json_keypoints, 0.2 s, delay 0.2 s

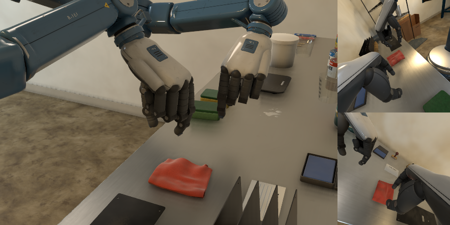R 682 178 131, -3 -1 -100, 99 -10 -3, 26, tips 21 33 177, 22 99 178, 9 62 105, -14 57 94, -31 55 84. L 755 389 102, -15 -2 -99, -4 100 -2, 34, tips 21 -28 177, 21 -105 179, 9 -62 106, -14 -57 94, -30 -55 85. Camera 1021 -496 530, -40 80 -44, 90 44 -1
{"right": {"points": [685.6, 178.9, 250.7, 659.3, 180.1, 131.4, 705.0, 175.6, 130.1], "thumb": [21.1, 33.2, 176.5], "index": [21.7, 98.9, 178.2], "middle": [9.3, 61.9, 105.3], "ring": [-13.9, 57.0, 93.9], "little": [-30.6, 55.2, 84.2]}, "left": {"points": [773.8, 392.0, 220.3, 754.5, 416.3, 101.2, 756.5, 362.1, 102.2], "thumb": [21.4, -28.1, 177.1], "index": [21.1, -105.5, 178.6], "middle": [8.9, -61.9, 105.5], "ring": [-14.0, -56.7, 93.8], "little": [-30.0, -55.3, 84.8]}}

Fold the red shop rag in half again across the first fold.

{"right": {"points": [698.2, 201.8, 221.8, 678.3, 202.4, 102.0, 714.8, 199.6, 101.5], "thumb": [21.2, 39.4, 176.6], "index": [21.4, 90.7, 178.2], "middle": [9.2, 62.0, 105.4], "ring": [-14.0, 57.1, 93.7], "little": [-29.9, 55.6, 84.2]}, "left": {"points": [773.7, 391.6, 220.6, 754.4, 415.8, 101.5, 756.3, 361.7, 102.6], "thumb": [21.3, -28.2, 177.1], "index": [20.9, -104.8, 178.6], "middle": [8.7, -62.3, 105.3], "ring": [-14.1, -56.7, 94.0], "little": [-30.3, -55.6, 84.7]}}
